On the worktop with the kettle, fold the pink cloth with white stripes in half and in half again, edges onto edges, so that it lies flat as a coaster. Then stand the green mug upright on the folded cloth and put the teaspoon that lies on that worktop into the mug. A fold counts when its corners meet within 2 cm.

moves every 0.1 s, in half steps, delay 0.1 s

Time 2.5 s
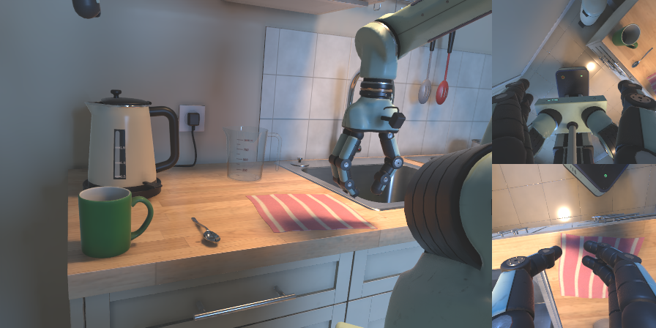C513 R562547433500600500403499477035t500469677i515526678m485526678e612446367 L451481325500600500535500594152t500592677i515409678m485409678e487430246

Rt500502500i500499500m500499500
R500504500t500502500i500499500m500499500
R500522500t500507498i500496499m500496499
R500540500t500501500i500502500m500502500
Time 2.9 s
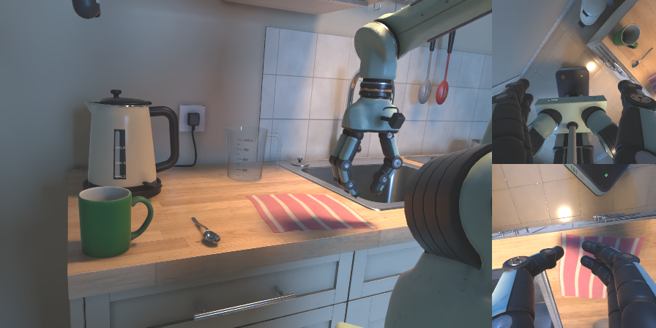C513 R562548433500600500403500477030t500470676i515523678m485523678e612446367 L451481325500600500535500594152t500592677i515409678m485409678e488430246

R500550500t500501500i500501500m500501500
R500552500i500504501m500504501e498510523
R500544500500498500500t500500501
R501536502
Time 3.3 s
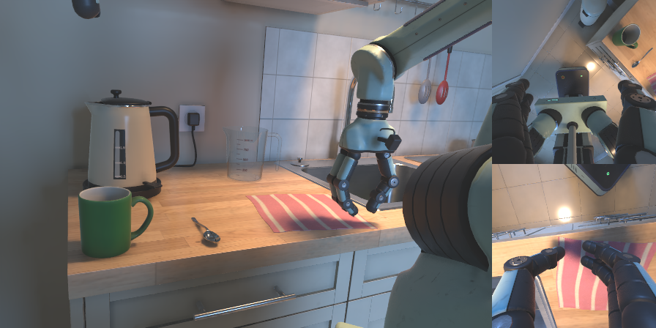C513 R562558433500600500403500477029t500473676i515524678m485524678e611447371 L451481325500600500535500594152t500592677i515409678m485409678e487430246

R502530499
R500524497
R500514500
hold
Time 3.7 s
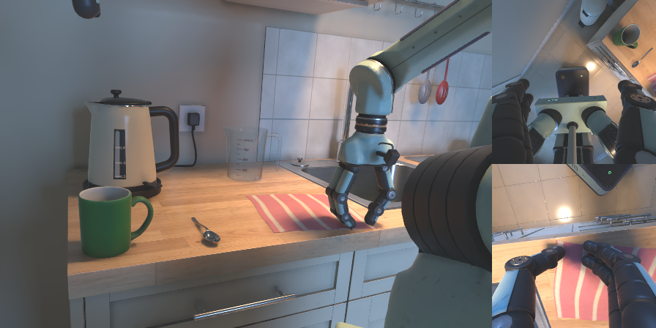C513 R562564433500600500403500476030t500473676i515525678m485525678e610448375 L451481325500600500535500594152t500592677i515409678m485409678e487430246

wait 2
R500504500
R497504500t500503500i500497500m500497500
Rt500505500i500496500m500496500
R494504500
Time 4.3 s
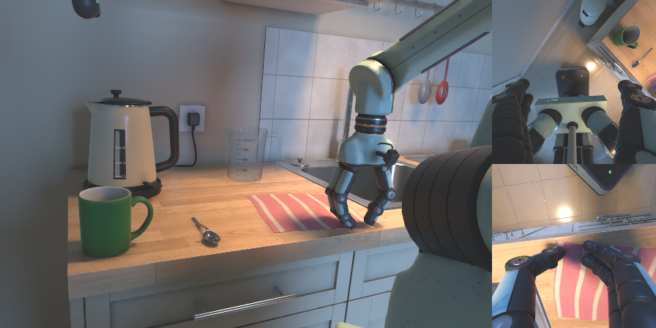C513 R562564433500600500403500476027t500474676i515524678m485524678e610448375 L451481324500600500535500594152t500592677i515409678m485409678e487430246

R493504498t500504500i500496500m500496500
Rt500504501i500496501m500496501
R496502498t500504501i500497501
R493504498t500504501i500496501m500496501
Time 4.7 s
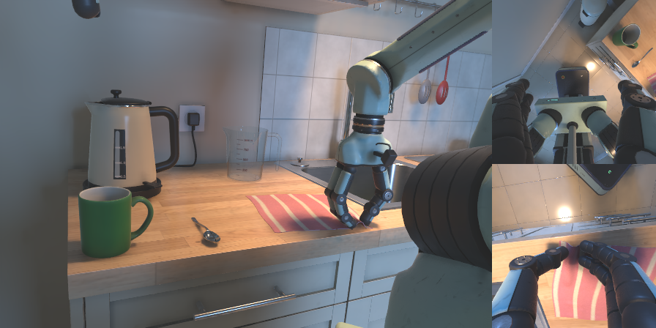C513 R561564433501600500403501476017t500480676i515519678m485519678e609448375 L451481324500600500535500594152t500592677i515409678m485409678e488430246

R493504498t500505500i500495500m500495500
Rt500505500i500495500m500495500
R496504498t500505500i500495500m500495500
R495504497t500505500i500495500m500495500
